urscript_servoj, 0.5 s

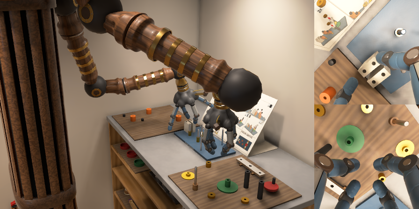R joints 59 69 -114 115 60 -79 -27, 541 -236 161, 0 0 -100, 0 100 0, 40, tips 0 -30 179, 30 0 179, 0 30 179, -30 0 179. L joints 49 19 -64 95 13 -87 107, 695 216 87, 29 -1 -96, -2 -100 1, 52, tips 0 36 179, 137 0 165, 0 -36 178, -133 0 168. Torso joints 604. Base. Camera -222 -1219 826, 41 83 -36, 89 -45 -1
servoj([1.0350, 1.2083, -1.9917, 2.0067, 1.0544, -1.3720, -0.4682]) # right
rq_move(203) # right
set_thumb([0.000, -0.030, 0.179]) # right
set_index([0.030, 0.000, 0.179]) # right
set_middle([0.000, 0.030, 0.179]) # right
set_ring([-0.030, 0.000, 0.179]) # right
servoj([0.8472, 0.3349, -1.1229, 1.6598, 0.2278, -1.5166, 1.8714]) # left
rq_move(187) # left
set_thumb([0.000, 0.036, 0.179]) # left
set_index([0.137, 0.000, 0.165]) # left
set_middle([0.000, -0.036, 0.178]) # left
set_ring([-0.133, 0.000, 0.168]) # left
set_torso([0.604])
set_base([0.000, 0.000, 0.0000])

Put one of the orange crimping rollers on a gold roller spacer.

servoj([1.0352, 1.2091, -1.9908, 2.0078, 1.0553, -1.3728, -0.4681]) # right
rq_move(204) # right
set_index([0.029, 0.000, 0.179]) # right
set_middle([0.000, 0.029, 0.179]) # right
set_ring([-0.029, 0.000, 0.179]) # right
servoj([1.0039, 0.3571, -1.1107, 1.7160, 0.3008, -1.6540, 1.7262]) # left
rq_move(190) # left
set_thumb([0.000, 0.034, 0.179]) # left
set_index([0.146, 0.000, 0.158]) # left
set_middle([0.000, -0.035, 0.179]) # left
set_ring([-0.145, 0.000, 0.158]) # left
set_base([0.000, 0.000, -0.0002])
